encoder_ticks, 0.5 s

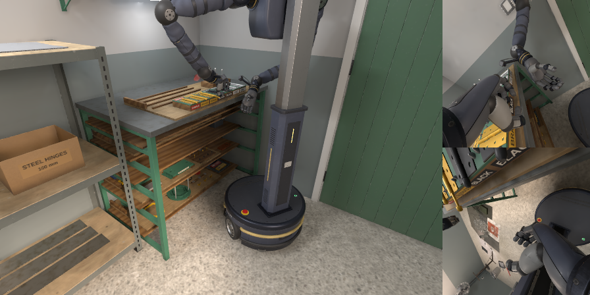R joints 20 17 -86 80 86 -48 60, 121 114 867, -84 54 -3, 23 32 -92, 45, tips 15 17 124, 21 77 125, 4 77 125, -12 78 122, -27 80 109. L joints -5 79 -76 119 58 21 -35, 186 219 928, 20 -28 -94, -44 83 -34, 15, tips 18 -26 107, 17 -67 108, 6 -44 73, -10 -40 64, -22 -39 57. Torso joints 905. Base. Camera -1069 830 1314, 80 -38 -46, -42 -91 1
2272,2241,1073,2961,3026,1497,2727,45,15,17,124,21,77,125,4,77,125,-12,78,122,-27,80,109,1989,2952,1184,3397,2705,2290,1648,15,18,-26,107,17,-67,108,6,-44,73,-10,-40,64,-22,-39,57,905,0,0,2048

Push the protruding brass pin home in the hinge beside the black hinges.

2272,2242,1072,2963,3026,1497,2729,45,15,16,124,21,78,126,4,76,125,-12,77,122,-27,80,109,1964,2918,1223,3356,2694,2290,1651,15,18,-26,107,17,-67,108,6,-44,74,-10,-40,66,-22,-39,60,905,0,0,2048
